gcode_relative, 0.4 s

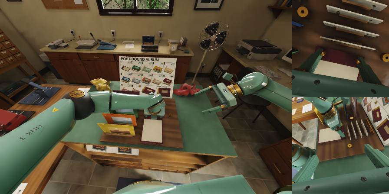R 411 -326 198, 14 78 -61, 98 -18 0, 110. L 467 -100 35, 29 -6 -96, -20 -98 0, 82. Base. Head -7 46. Camera 124 -10 569, 69 -8 -72, -12 -99 0

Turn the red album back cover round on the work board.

T2 G91 G1 X-0.6 Y0.3 Z-2.9 A0.0 B-0.2 C0.3 S72.1
